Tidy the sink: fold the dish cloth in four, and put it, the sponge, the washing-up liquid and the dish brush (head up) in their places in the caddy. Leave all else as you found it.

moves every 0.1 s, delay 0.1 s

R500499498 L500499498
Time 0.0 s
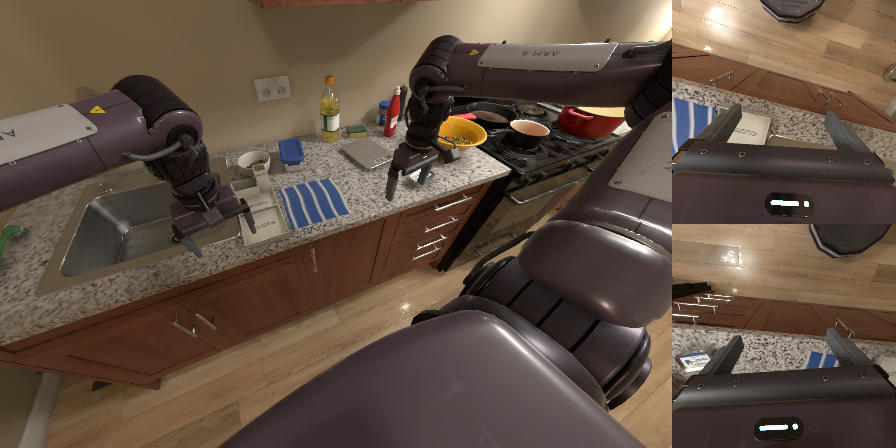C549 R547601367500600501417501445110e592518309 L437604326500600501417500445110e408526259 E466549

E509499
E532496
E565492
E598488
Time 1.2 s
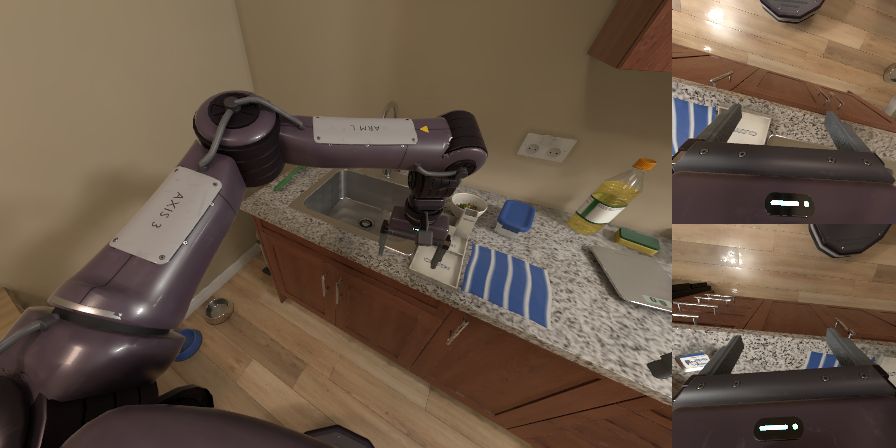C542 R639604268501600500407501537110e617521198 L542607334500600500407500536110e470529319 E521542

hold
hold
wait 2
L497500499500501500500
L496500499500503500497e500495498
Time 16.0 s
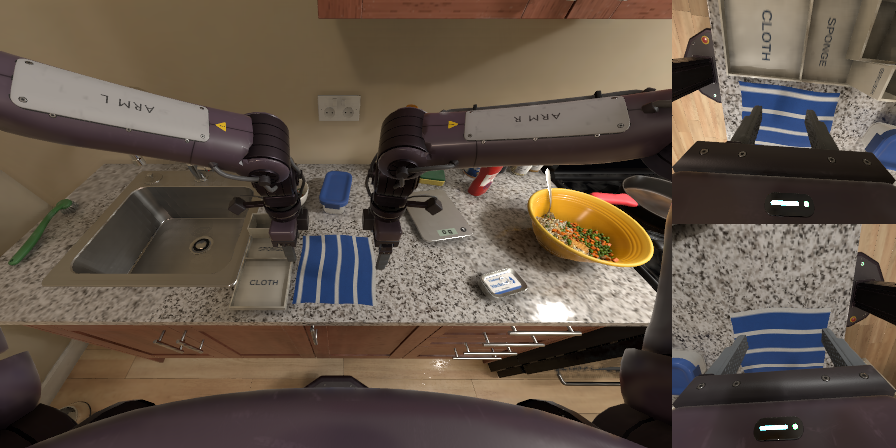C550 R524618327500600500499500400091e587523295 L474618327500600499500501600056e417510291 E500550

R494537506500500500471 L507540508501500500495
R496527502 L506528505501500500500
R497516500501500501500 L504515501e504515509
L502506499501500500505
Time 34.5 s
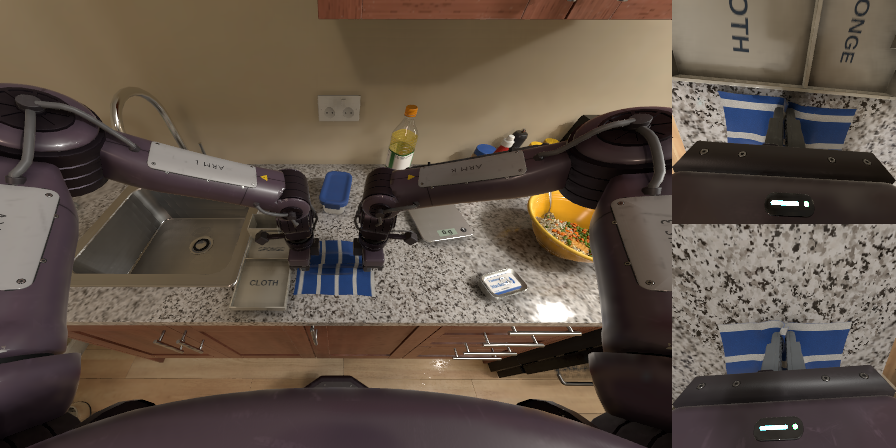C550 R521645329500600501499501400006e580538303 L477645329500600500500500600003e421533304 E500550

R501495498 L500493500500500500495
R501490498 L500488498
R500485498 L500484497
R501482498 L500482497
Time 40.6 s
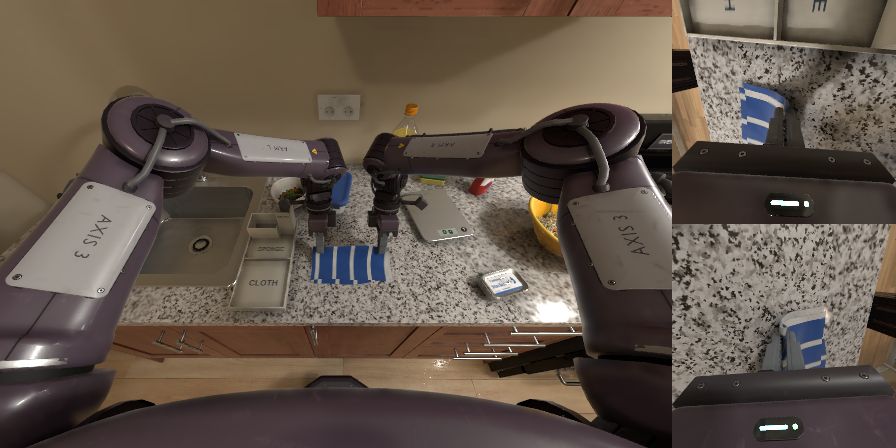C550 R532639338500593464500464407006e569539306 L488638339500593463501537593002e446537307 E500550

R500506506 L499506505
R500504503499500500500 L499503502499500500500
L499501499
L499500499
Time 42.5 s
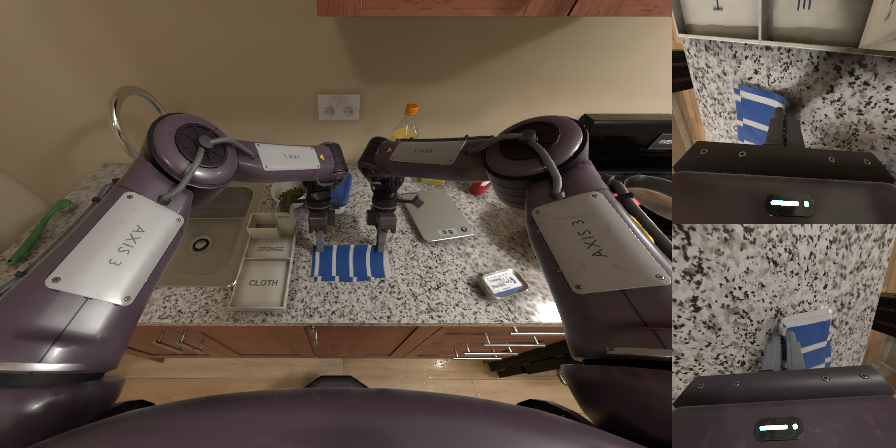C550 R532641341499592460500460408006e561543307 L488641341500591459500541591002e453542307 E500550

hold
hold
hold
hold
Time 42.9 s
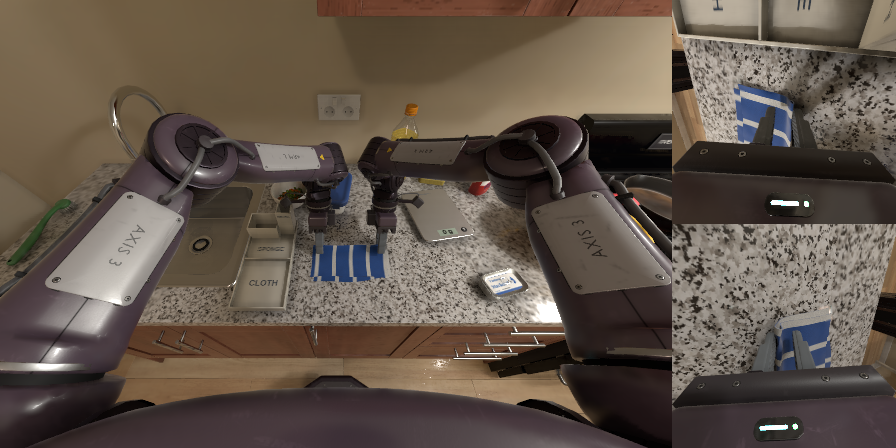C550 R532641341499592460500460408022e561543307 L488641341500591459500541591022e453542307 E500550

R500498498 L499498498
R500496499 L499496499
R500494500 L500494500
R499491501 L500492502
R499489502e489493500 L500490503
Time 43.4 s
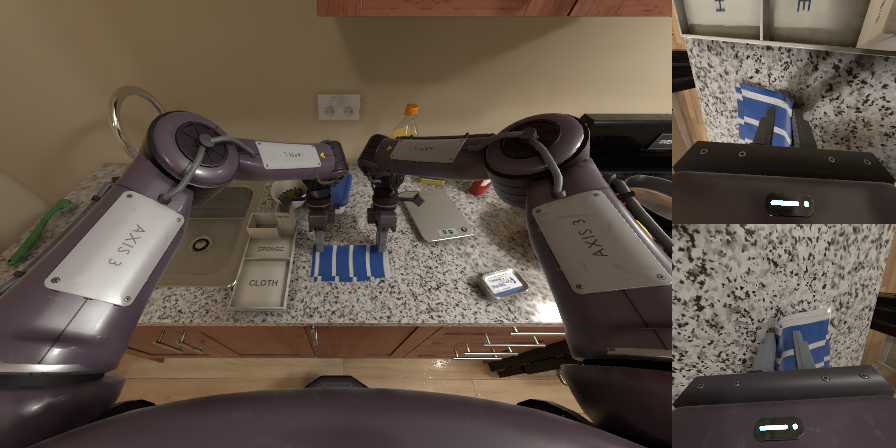C550 R532640342499592460500460408022e561542307 L488639342500591459501541591022e454541307 E500550

R499488503 L500488503
R499487503 L499487503
R500487503e489493499 L499487503
R501488503 L499488502
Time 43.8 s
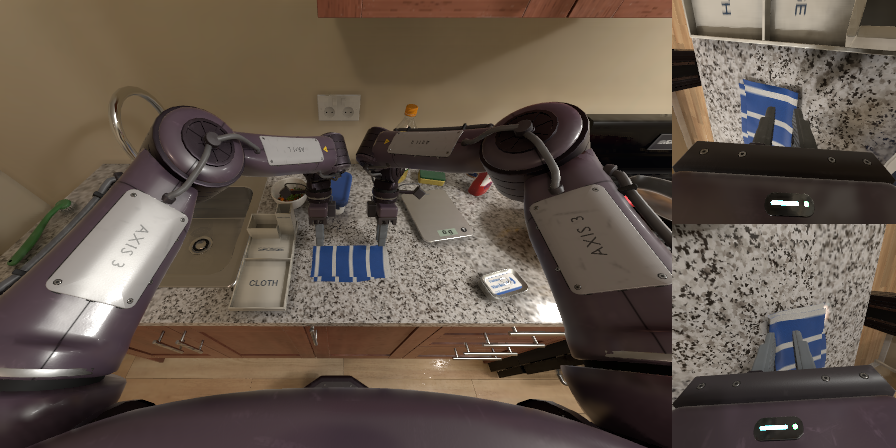C550 R532635344499592460500460408022e559539307 L488635344500591459501541591022e456539306 E500550

R501490502 L499490501
R500493500 L499493500
L499496499
R500499498 L499499498
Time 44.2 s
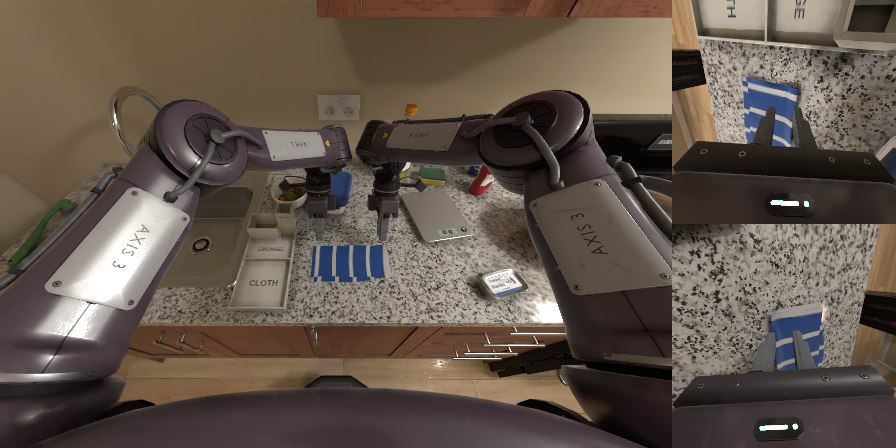C550 R532631346499592460500460408022e556536306 L488631346500591459501541591022e458537306 E500550

hold
hold
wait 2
R500500496 L499500497
hold
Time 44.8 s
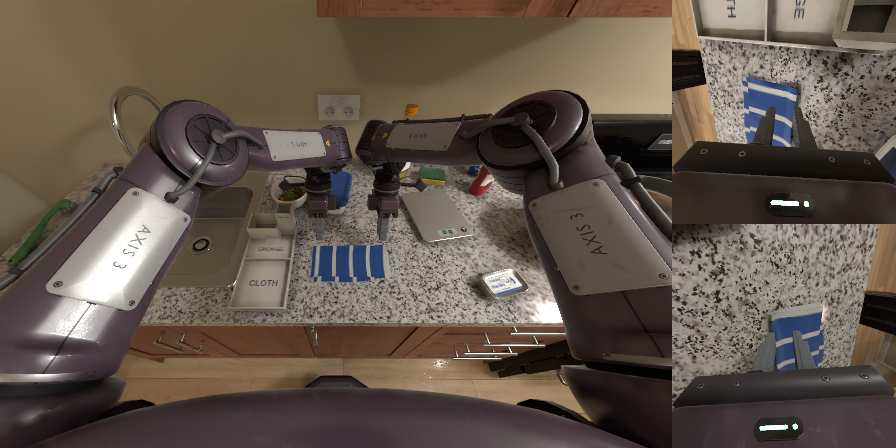C550 R532631346499592460500460408022e556536306 L488631346500591459501541591022e458537306 E500550

hold
hold
R501498498501499500504 L499499497501501499500
R503497498502498500500 L499499497501502499505
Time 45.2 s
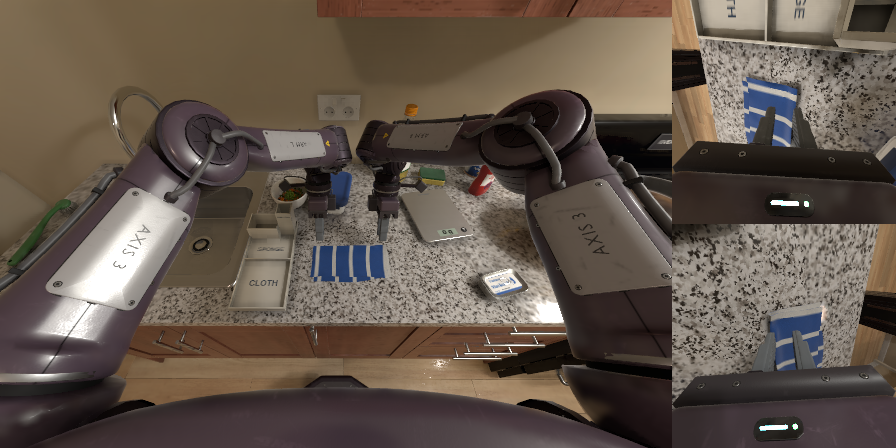C550 R532631345500592460500460408022e557536306 L488631346500591459501541591022e458537306 E500550

R506495498503496501500 L500499496502504499500
R510494498505493502508 L501499495502506498504
R514492499507490502500 L501498495503509497500
R516490499508488502504 L501498495504511497500
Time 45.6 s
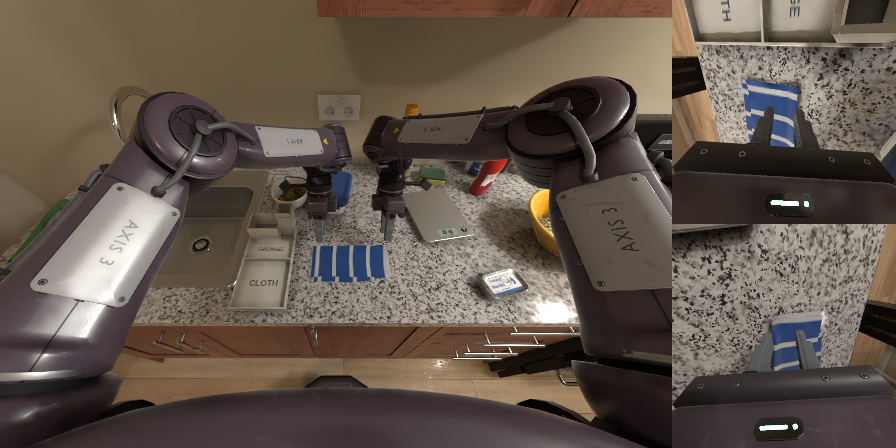C550 R535629345501594466509466406030e562532305 L488631345500592461509539592027e456536306 E500550

R517489499508487502500 L501499494504511497500
R516489500508487503505 L501499494504511497504
R515489500508487503500 L501499495504512496500
R515489500508487502504e523493490 L501498495504512496506
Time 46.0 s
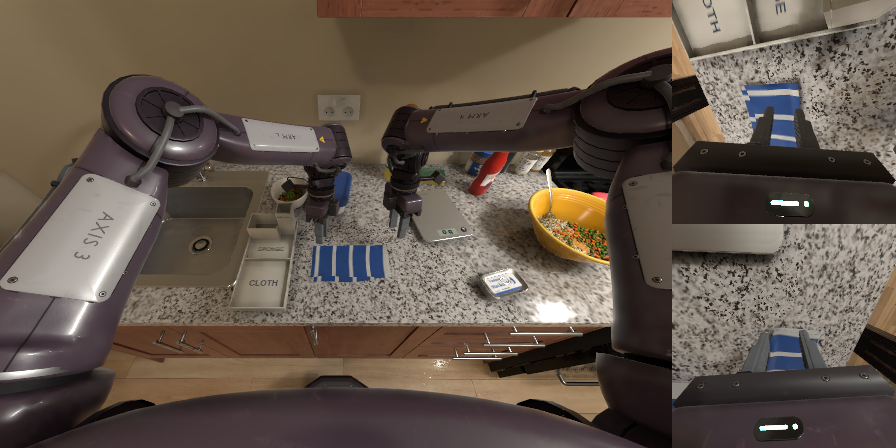C550 R543625346503598478528478406039e573525301 L489631343498594467526532591026e451532306 E500550

R515488500508487502500 L502498495504511497500e493500501
R515488501508488502505e523495488 L502498495504511497500
R515489502509488502500 L502499495504512496500
R515490502509487501504e521499488 L502498495505512496504
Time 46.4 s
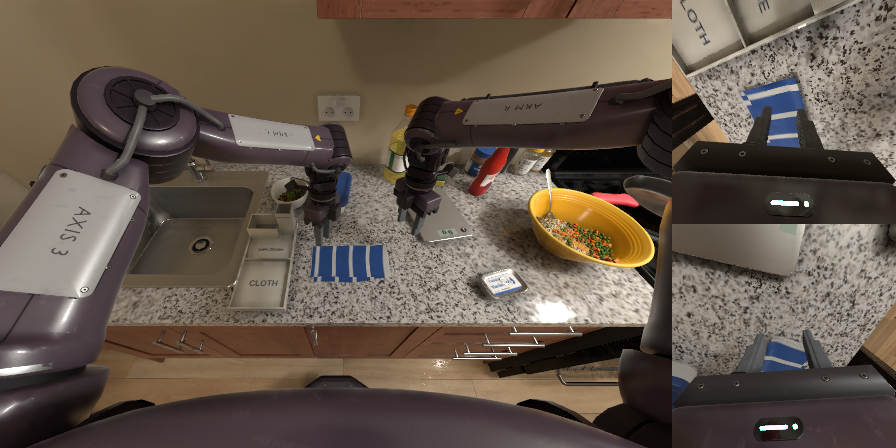C550 R549620347502600491546491412048e584522295 L490630342497596473544525586032e447530306 E500550

R514491503509488500500 L502498494504511497500
R514492505509489499505e515502491 L502499494504511497500
R515492509509489497500e513505494 L502499495504512497500
R515493511510490495505e512506495 L502500495504512497505
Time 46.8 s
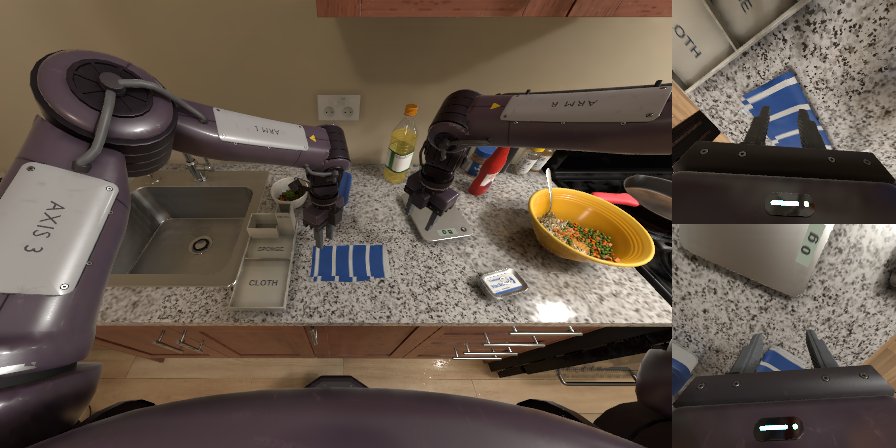C550 R556617349503600505562502421057e594520289 L492630340498598480560517578036e443527305 E500550

R514494511510491494500 L504500496503512497500
R514494511511491494505 L505500496503512497500
R514494512511491494500e509503494 L506500495503512498500
R514495512511491493505e511509495 L507500495503512498505
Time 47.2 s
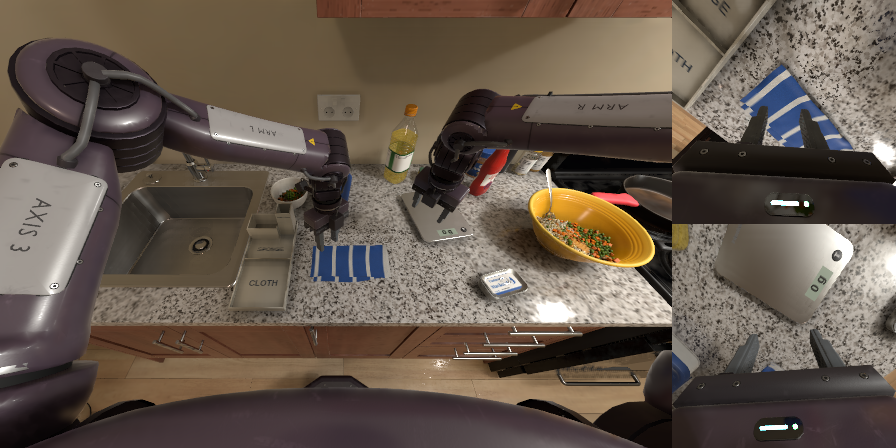C550 R563614355510597522573508432067e599521285 L494630338499599485574511567041e442525304 E500550

R513494512511491493500e512512496 L508501496503512498500
R513494513511491494505e513513495 L507502496502512499500
R512494512511491494500e513513494 L507501496502512499500
R512494512511491493505e513513493 L508501496502512499504
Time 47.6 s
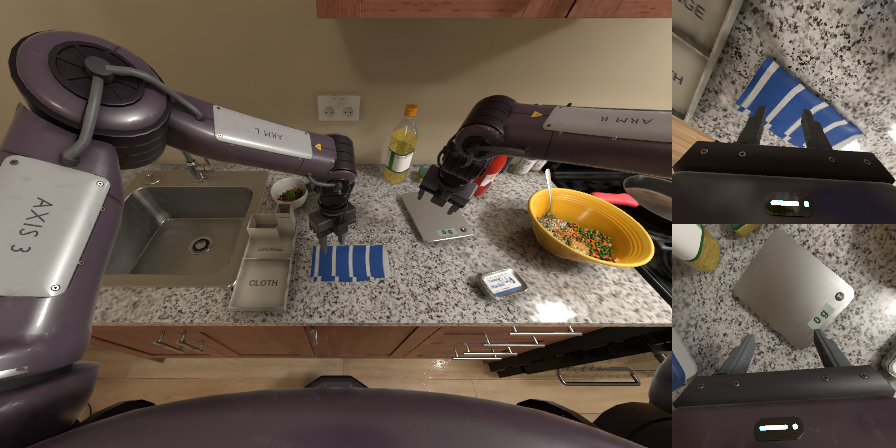C550 R569612361515591539583511445077e605526282 L497631337498599489585507552046e444524303 E500550

R512493512511490493500 L508501496503513499500
R512493513511491493505 L508502495503513499503
R512493513511491494500e512511490 L508501495502512499500
R512493513511491494504e515516488 L508501496502512499500
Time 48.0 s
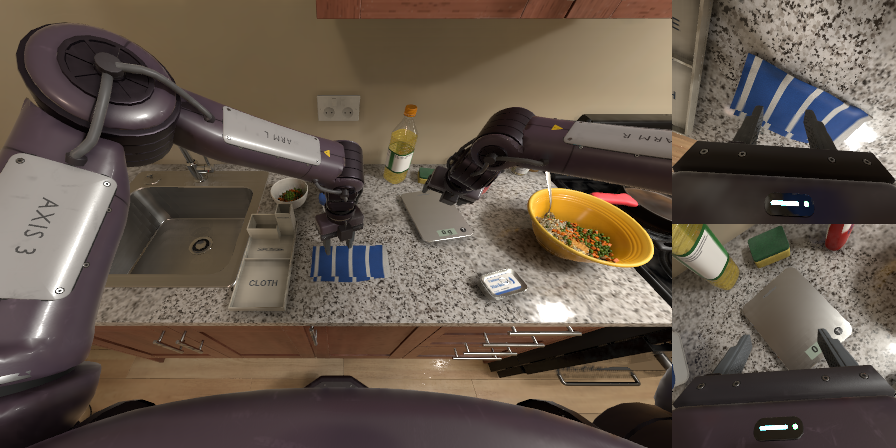C550 R575610367517581555591509459087e611530278 L501632335498600493594504535053e447522303 E500550

R512494513511491494500 L508501496502512499500
R511493513511490494505 L509501495502512499505
R511493512511490494500e513515484 L509501495503513499500
R511492511511491494503 L509501496503513499500
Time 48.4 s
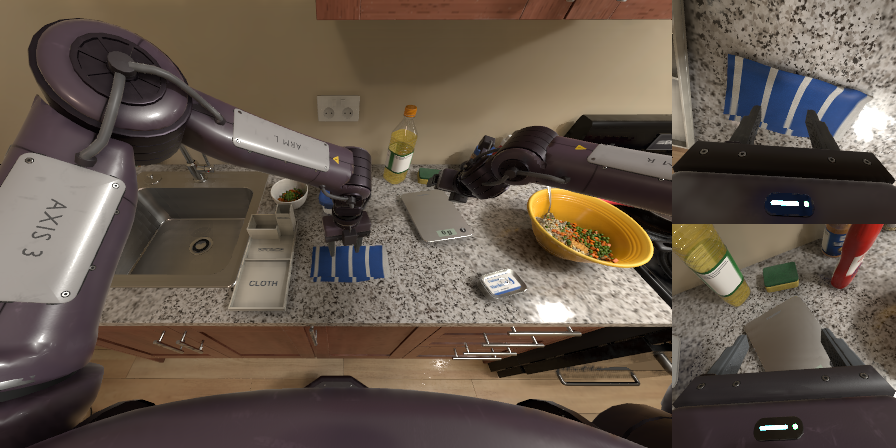C550 R580608373515570570596506474096e617536271 L506633334498600496599502517058e450522302 E500550

R510494509510493494500 L507500496502510499500
R508494507508494495500e507510490 L505500496501508499500
R504497504505496497500 L503501497501505499500
R502498502503498499500 L501501498501503499504
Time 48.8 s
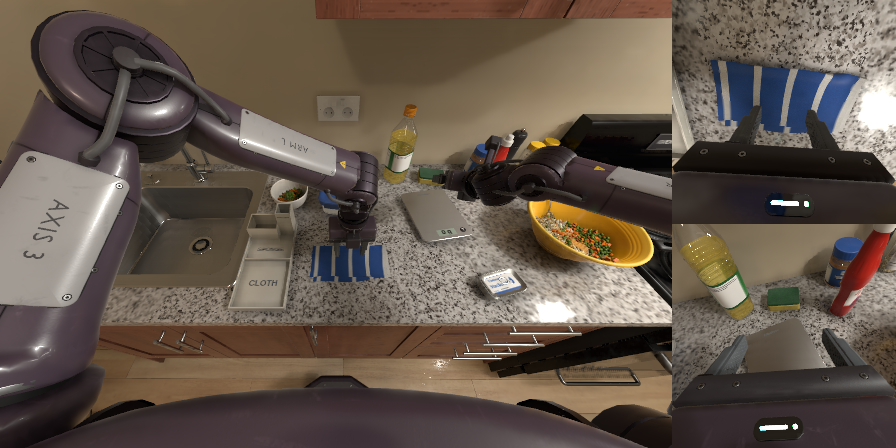C550 R585606378512559580599501484099e621541265 L509633333499600499600501502058e453521302 E500550

R500498501e501506499
R499498499501499500504 L499499499
hold
R499499499500500500500 L499499499500500500504
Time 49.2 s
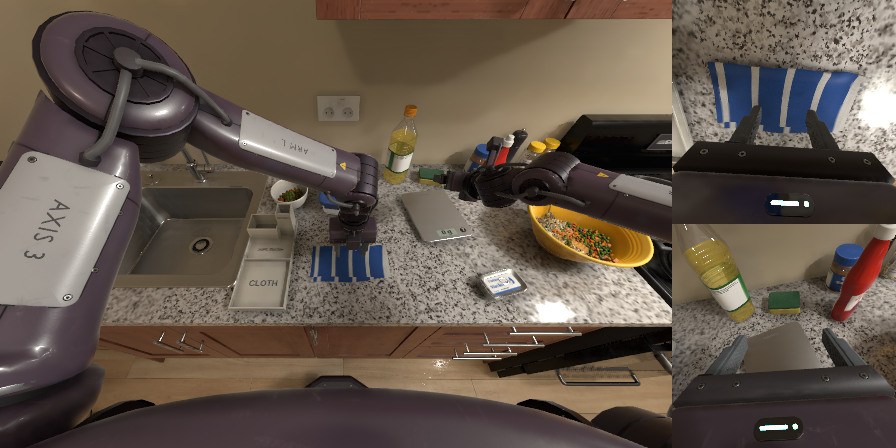C550 R585606378511557581599501486099e623543263 L509634333500600500600500500059e453521301 E500550

L499499499500500500497
R499499499500500500497
hold
hold
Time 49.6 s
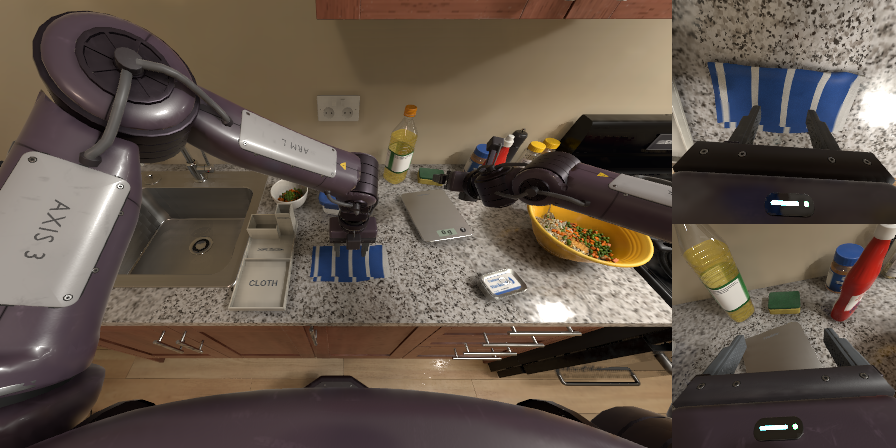C550 R586606378511558581599501486103e623543263 L509634333500600500600500500059e453521301 E500550

hold
hold
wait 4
R498498500 L499499500
R497498500
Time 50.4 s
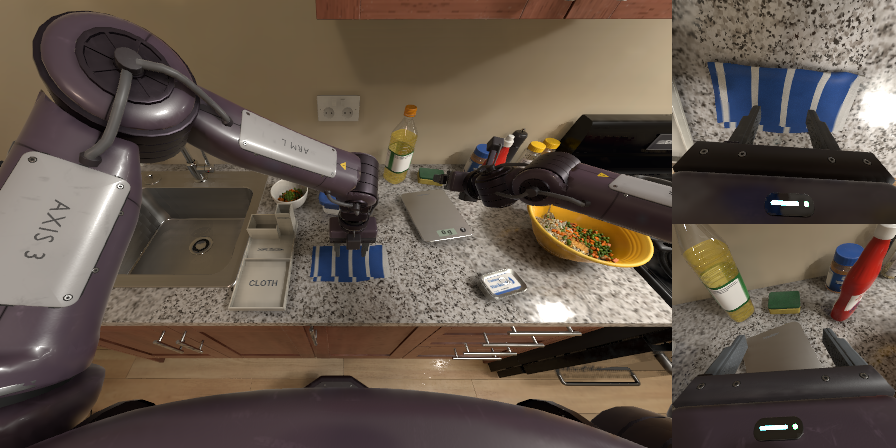C550 R585606378511558581599501486100e623543263 L509634333500600500600500500059e453521301 E500550

hold
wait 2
L499500499
L499501499
L499503499e501508503
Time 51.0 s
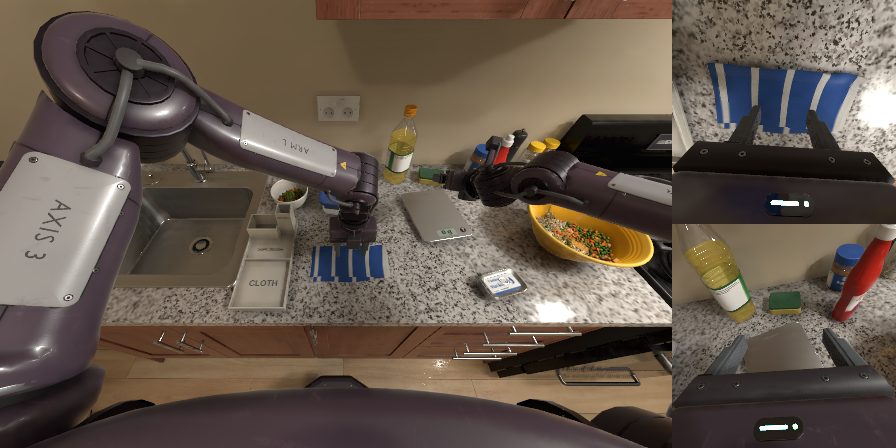C550 R585605379511558581599501486100e623543263 L509634333500600500600500500059e453521302 E500550

L499505499
L499508499e500513505
R499498499 L499509499
L499510499
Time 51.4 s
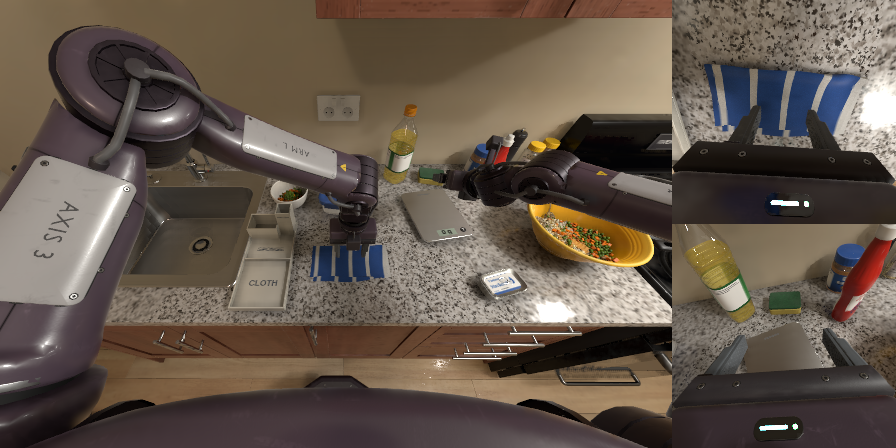C550 R585605379511558581599501486100e623543263 L509636333500600500600500500059e452524303 E500550

L499510499
L499509498
L499507499
L499504499e501509503
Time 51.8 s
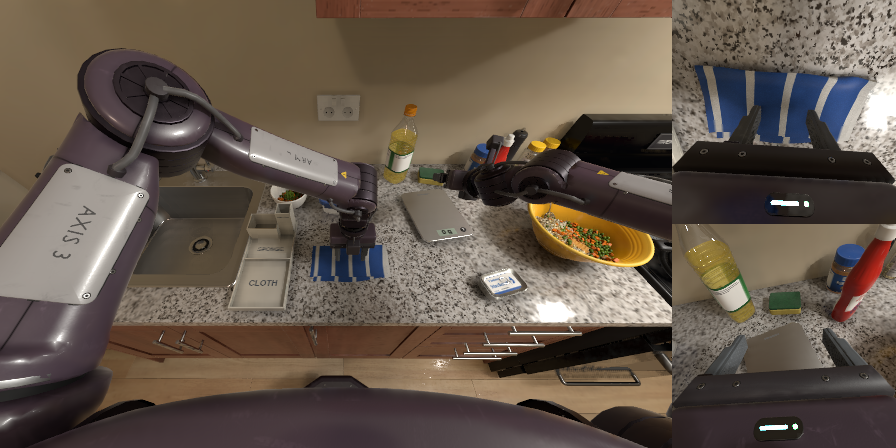C550 R585605379511558581599501486100e623543263 L509640333500600500600500500059e453527304 E500550

L499502499
hold
hold
hold
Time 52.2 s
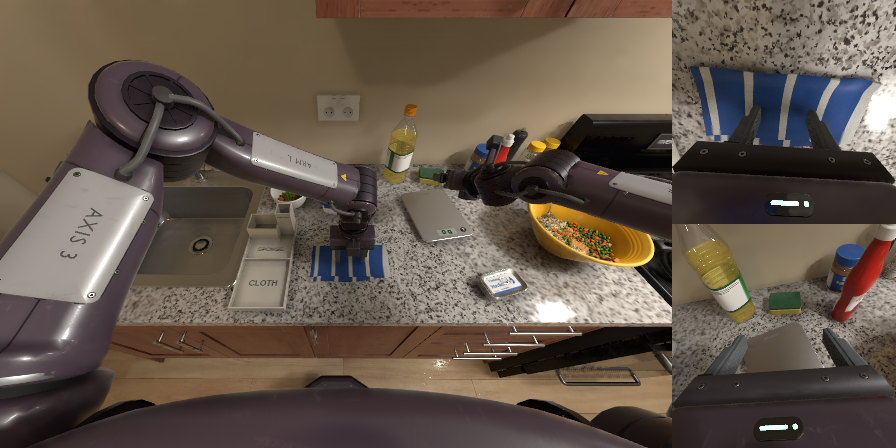C550 R585605379511558581599501486100e623543263 L509642333500600500600500500059e453529305 E500550

L499500499
L499501499
L499502499
L499502499
L499502499
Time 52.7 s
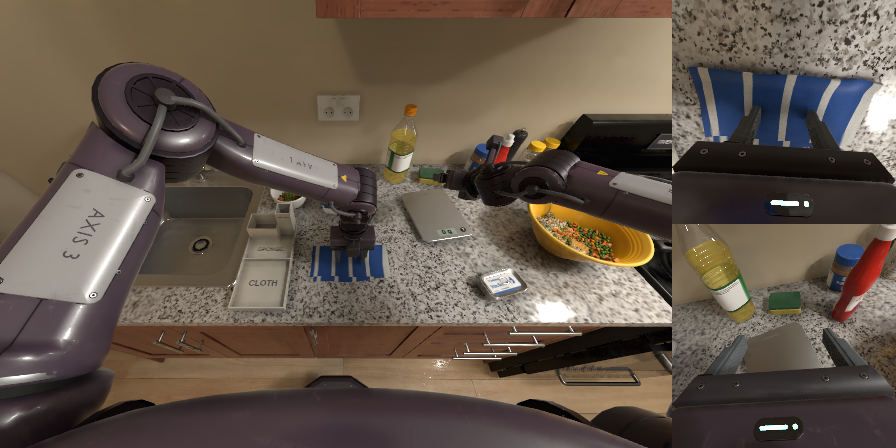C550 R585605379511558581599501486100e623543263 L509643333500600500600500500059e453529305 E500550

L498502499
L498502499
L499501499
hold
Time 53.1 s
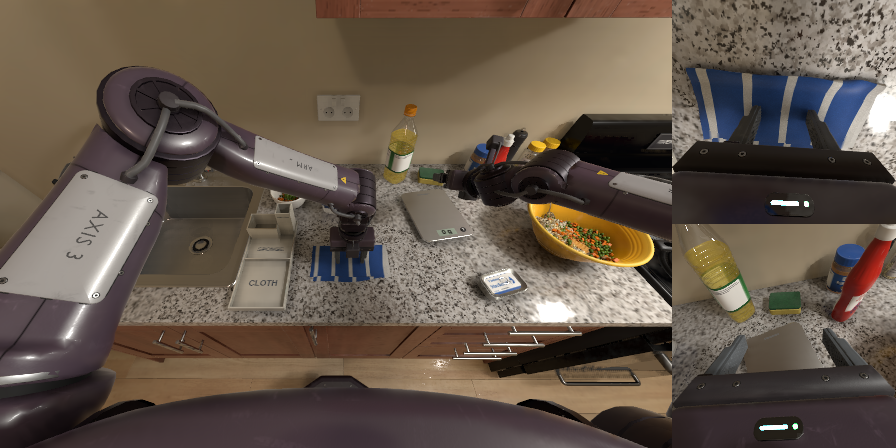C550 R585605379511558581599501486100e623543263 L509644333500600500600500500059e453530305 E500550

hold
hold
L499500498
hold
L499501499
L499502499
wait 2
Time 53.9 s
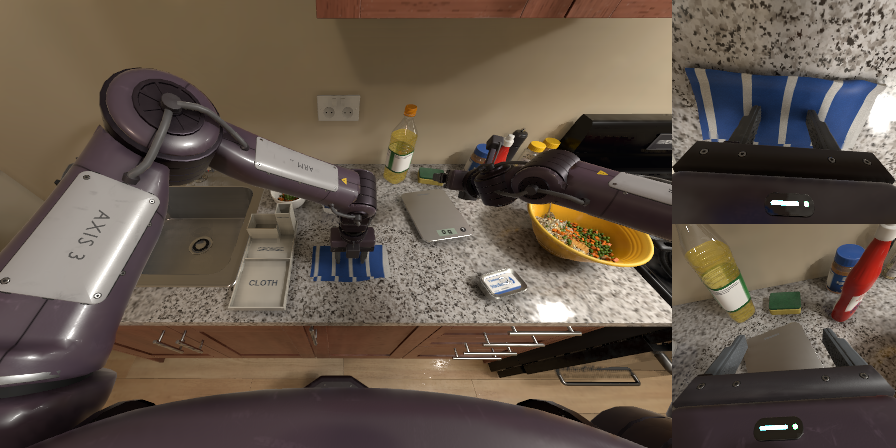C550 R585605379511558581599501486100e623543263 L509644334500600500600500500059e453530305 E500550

L499501499500500500497
hold
hold
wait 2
L499501499500500500497
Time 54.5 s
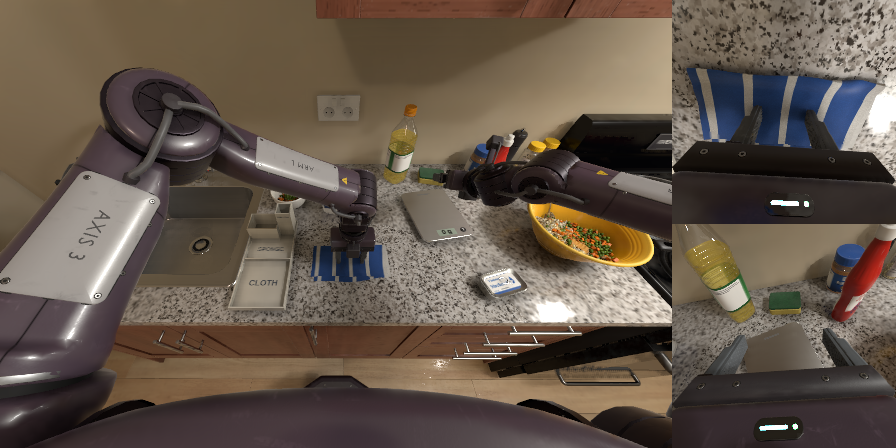C550 R585605379511558581599501486100e623543264 L509644334500600500600500500057e453530305 E500550

hold
hold
L498501498500500500497
hold
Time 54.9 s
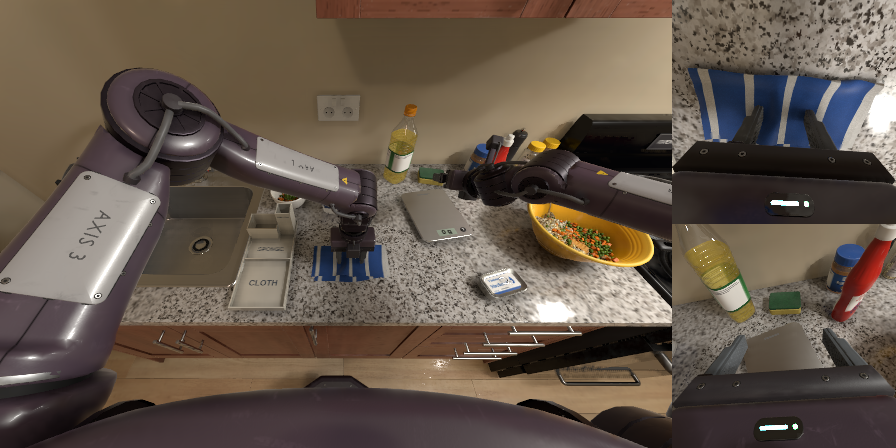C550 R585605379511558581599501486100e623543263 L510644334499600500600501500051e454530305 E500550

hold
L499501499500500500497
hold
hold
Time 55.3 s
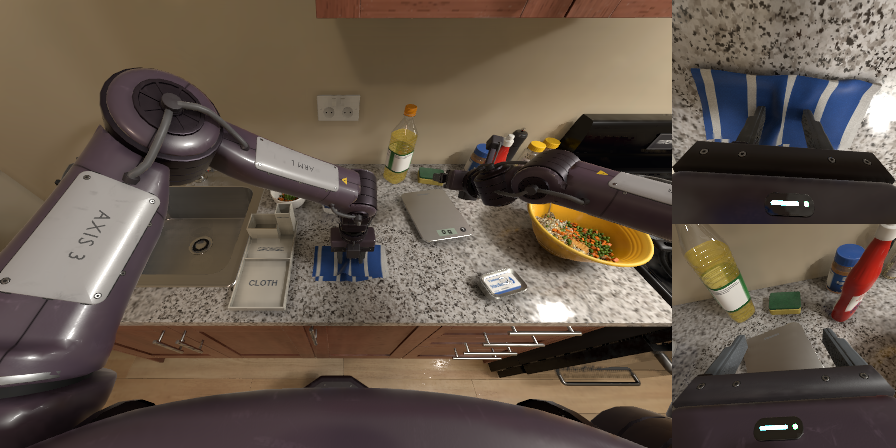C550 R585605379511558581599501486100e623543263 L510644334499600500600501500048e453530305 E500550

L498502499500500500496
hold
L498501499500500500496
hold
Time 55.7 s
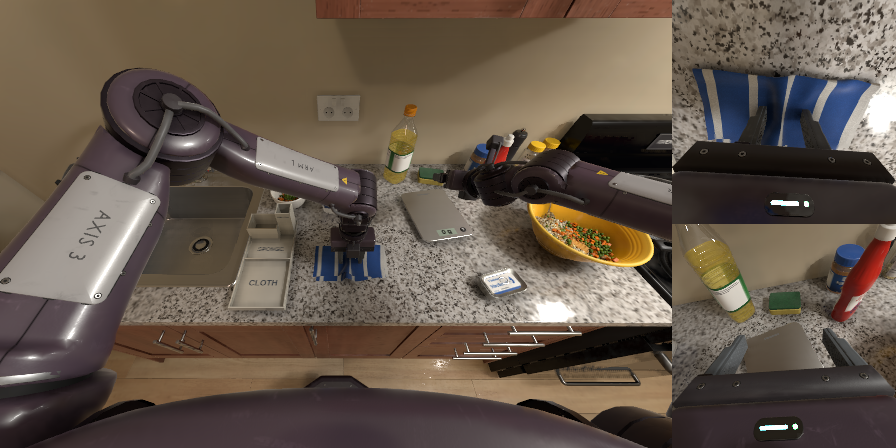C550 R585605379511558581599501486100e622543264 L509644334499600500600501500040e453530305 E500550

L499502499500500500496
hold
L498501498500500500497
hold
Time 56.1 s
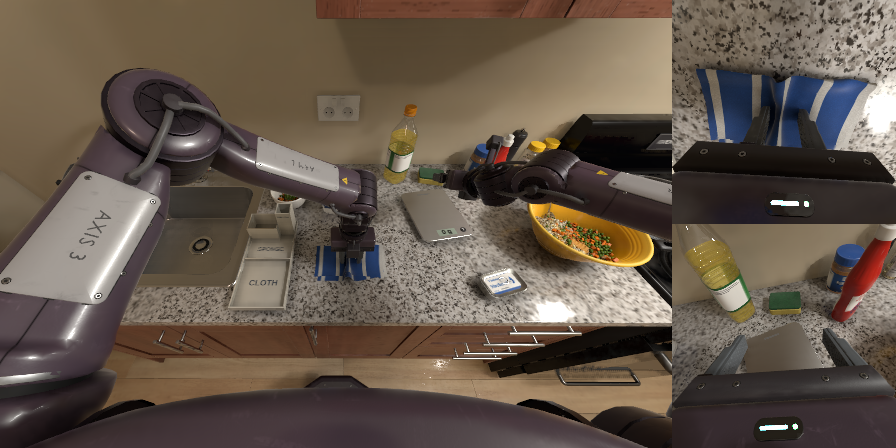C550 R585605379511558581599501486100e623543264 L510644334499600500600501500034e454531305 E500550

hold
hold
hold
hold
L499502499500500500496
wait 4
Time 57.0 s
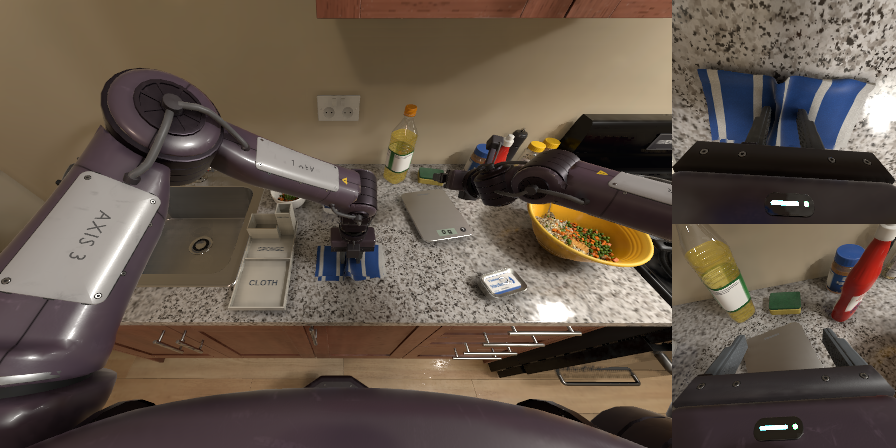C550 R585605379511558581599501486100e623543264 L510644334499600500600501500030e454531305 E500550

hold
L498501499500500500496
hold
hold
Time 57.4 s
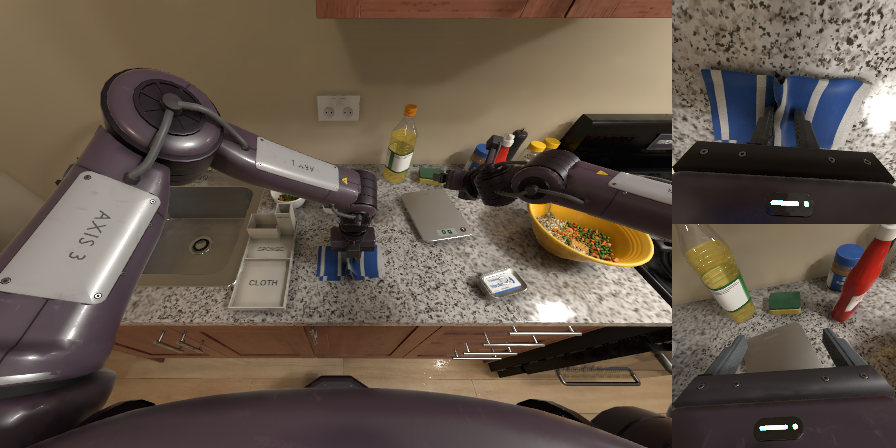C550 R585605379511558581599501486100e622543264 L509644334499600500600501500026e453530305 E500550

hold
L498501498500500500496
hold
L499502499
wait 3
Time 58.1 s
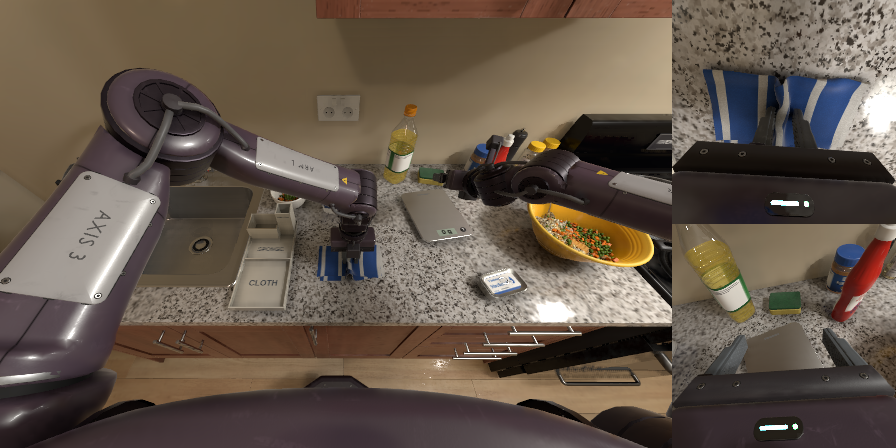C550 R585605379511558581599501486100e623543264 L509644334499600500600501500022e454531305 E500550

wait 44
L499501499500500500496
hold
hold
hold
hold
L498502498500500500497
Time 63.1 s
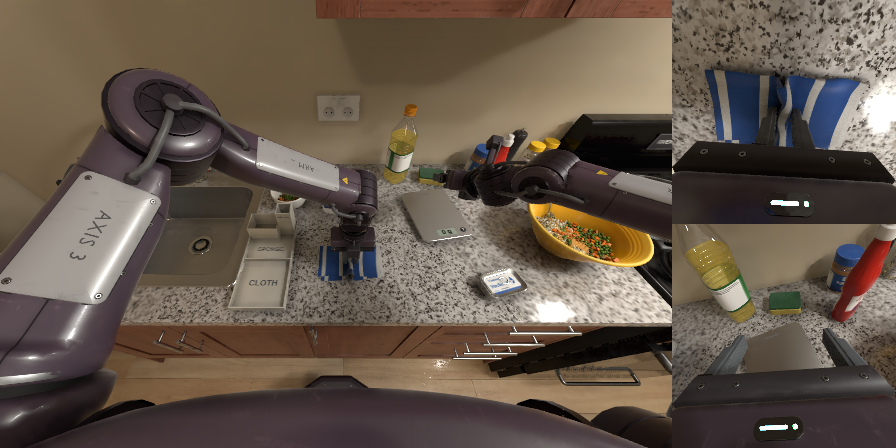C550 R585605379511558581599501486100e623543263 L510644334499600500600501500019e454531305 E500550

hold
hold
L498501499500500500497
hold
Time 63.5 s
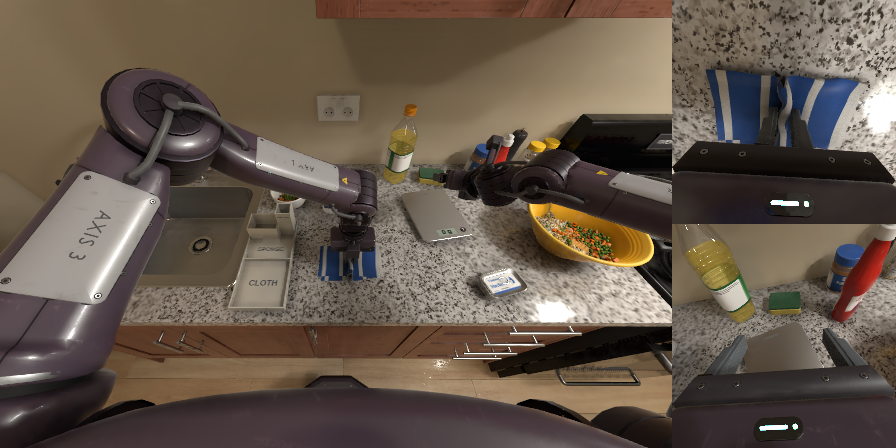C550 R585605379511558581599501486100e623543263 L509644334499600500600501500013e453530305 E500550

L499502499500500500497
hold
hold
L499501499500500500497
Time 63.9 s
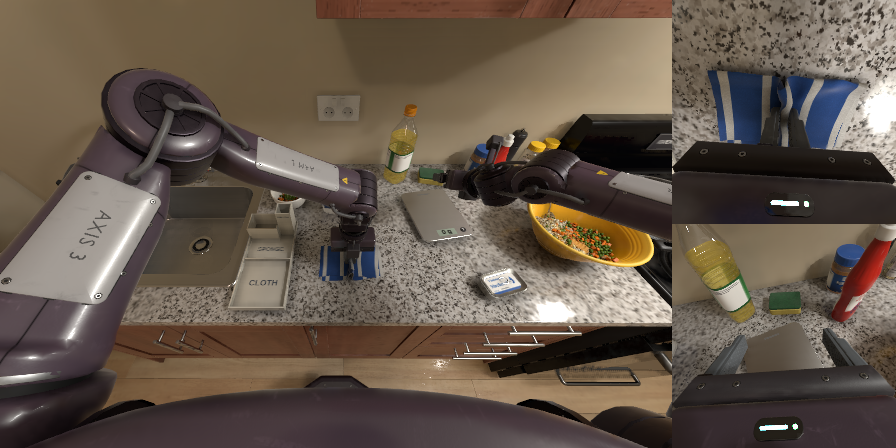C550 R585605379511558581599501486100e623543264 L509644334499600500600501500011e454531305 E500550

hold
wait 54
L499500498
L499497498
L498492499
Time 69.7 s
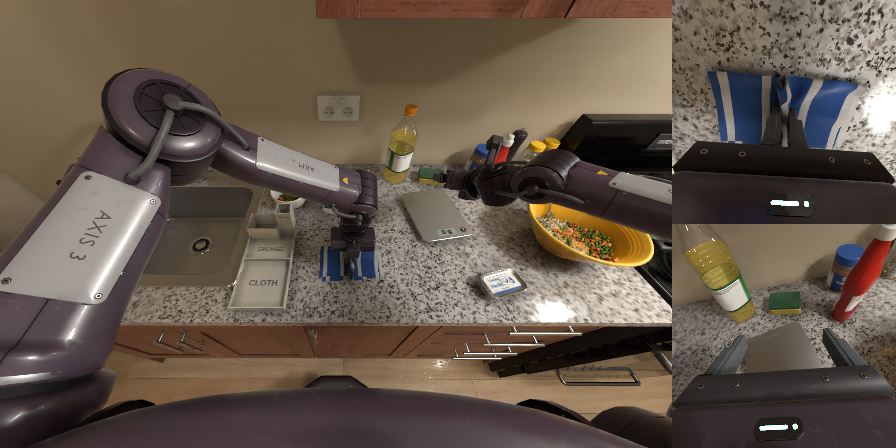C550 R585605379511558581599501486100e623543263 L509644333499600500600501500008e454530305 E500550

L498486499
L499481499
L499477499
L499476499
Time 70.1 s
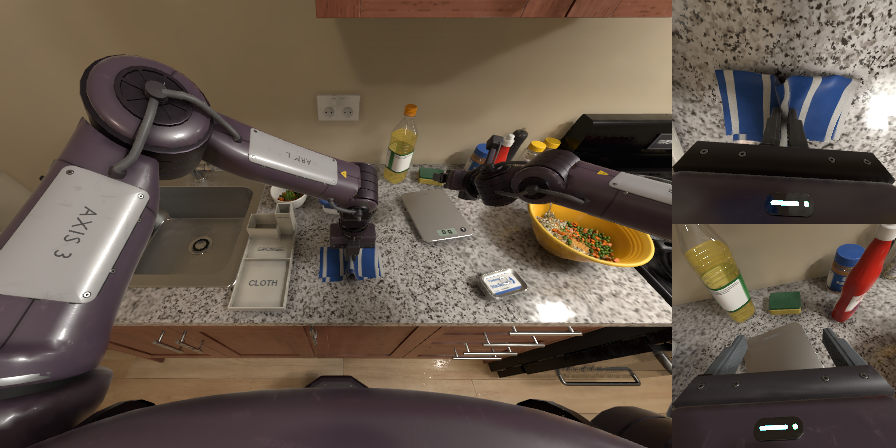C550 R585605379511558581599501486100e623543263 L509639333499600500600501500008e452527304 E500550

L498477499
L497478497
L495478496
L494479495
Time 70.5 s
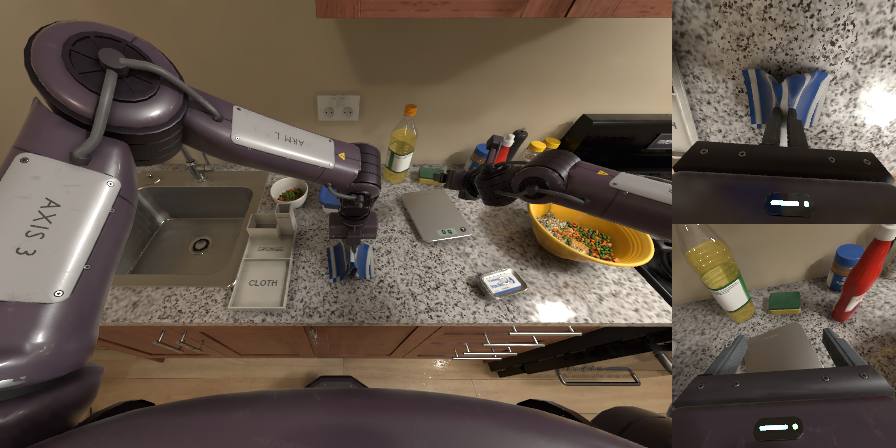C550 R585605379511558581599501486100e623543263 L509629333499600500600501500008e449521302 E500550

L492480496
L489483494
L487485492
L485489491
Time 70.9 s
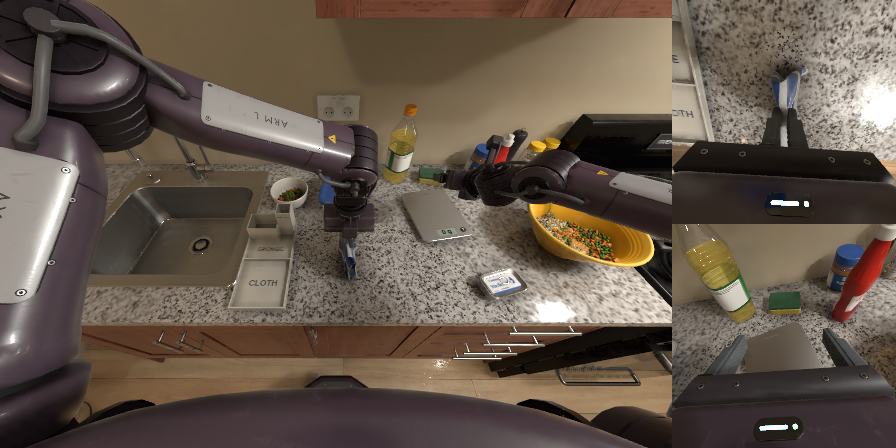C550 R585605379511558581599501486100e623543263 L506620331499600500600501500008e445516300 E500550

L483493490
L481496489
L479497489
L479497488
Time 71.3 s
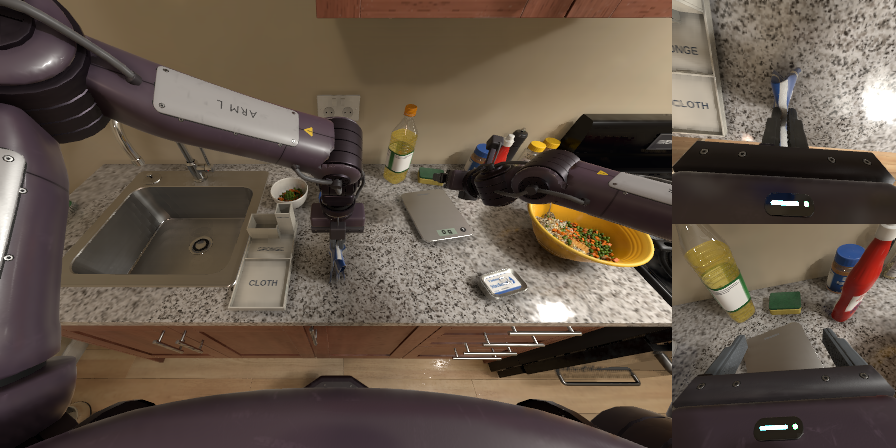C550 R585605379511558581599501486100e623543263 L499617328499600500600501500008e437513298 E500550

L480497488
L479497488e482495493
L479497487
L479497487
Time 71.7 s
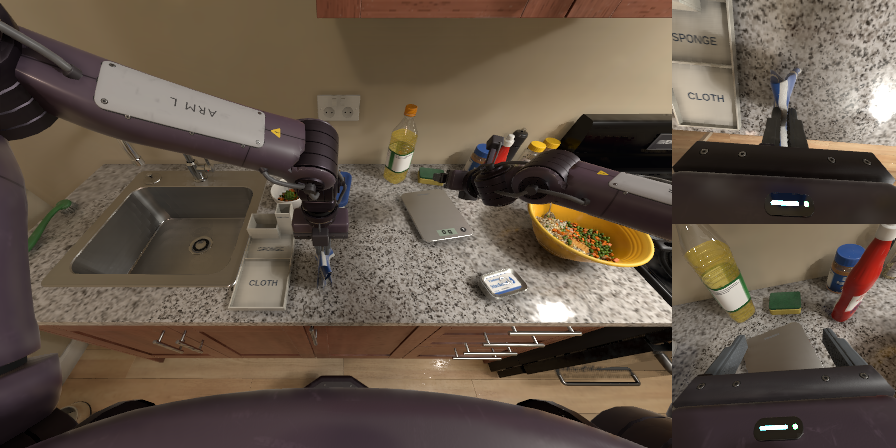C550 R585605379511558581599501486100e623543263 L490616323499600500600501500008e428511295 E500550

L480497488
L483497490499500499500
L487498492
L491498495500500500500
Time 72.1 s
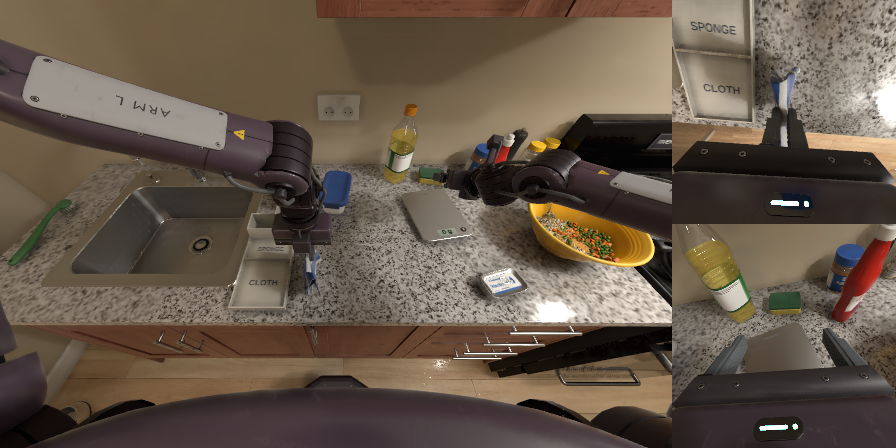C550 R585605379511558581599501486100e623543263 L482615318500600499600500500008e420509292 E500550

L494498497
hold
hold
hold
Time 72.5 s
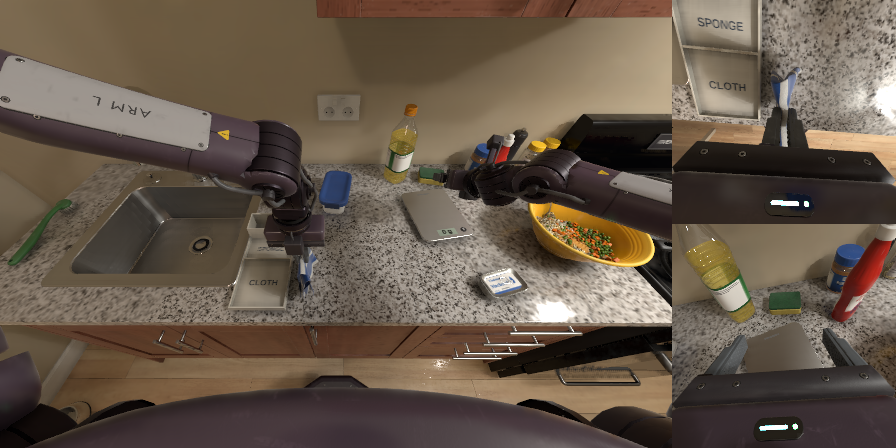C550 R585605379511558581599501486100e623543263 L480614317500600499600500500008e418509291 E500550

hold
hold
hold
hold
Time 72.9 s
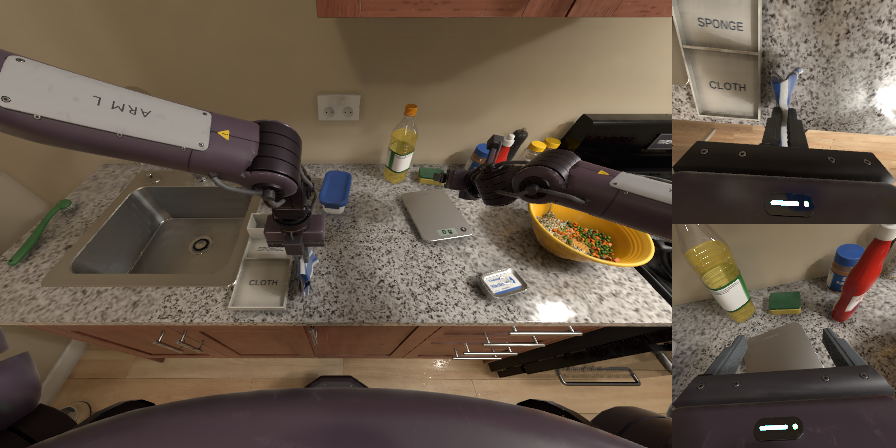C550 R585605379511558581599501486100e623543263 L480614317500600499600500500008e418509291 E500550

hold
hold
hold
hold
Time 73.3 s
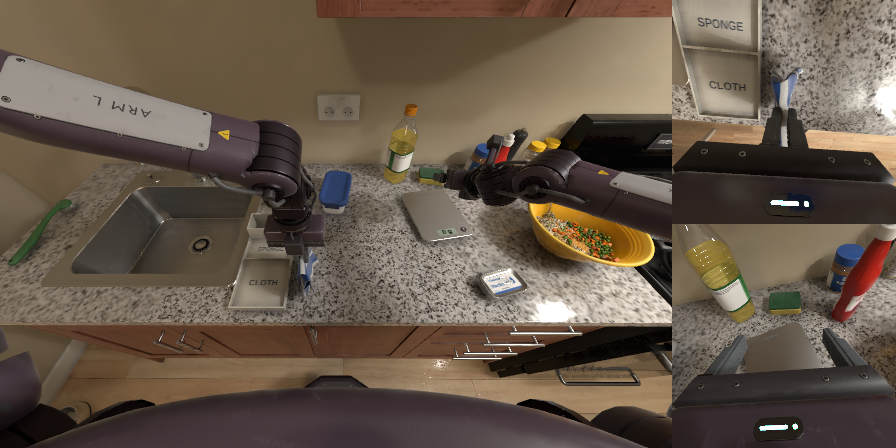C550 R585605379511558581599501486100e623543263 L480614317500600499600500500008e418509291 E500550

hold
L498501499
L497502499
L496504498
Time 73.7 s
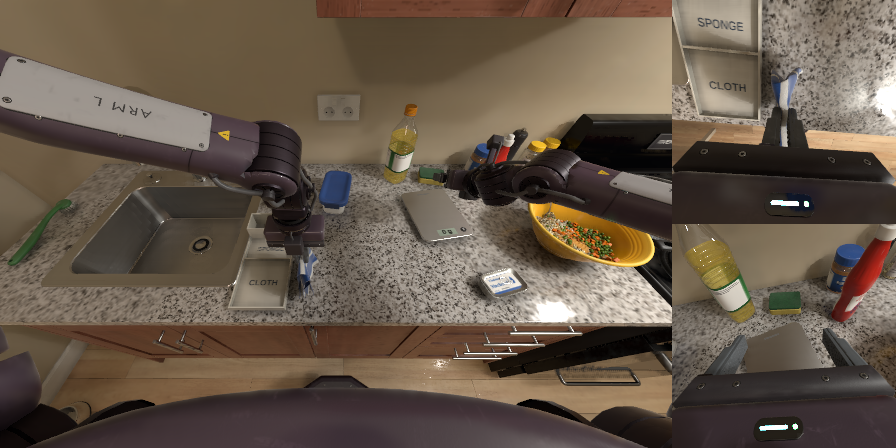C550 R585605379511558581599501486100e623543263 L479615317500600499600500500008e417509291 E500550

L494507498
L492509498
L491510498e498503502
L489509498500500499500
